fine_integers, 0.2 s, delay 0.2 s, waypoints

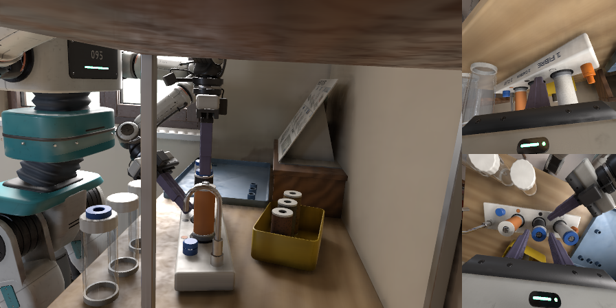R 468 -59 177, 0 0 -100, -34 94 0, 52. L 416 -32 57, 76 -24 -61, 30 95 0, 0. Base. Camera 707 -806 381, -23 95 -21, 97 24 5
46821,-5924,17735,-5333,30917,7,5209,41606,-3184,5680,3359,22028,-1729,0,0,0,0

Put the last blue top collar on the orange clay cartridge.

46335,-8107,20735,-5399,30937,-33,5209,41652,-3018,5309,3333,22179,-1671,0,-2,0,3
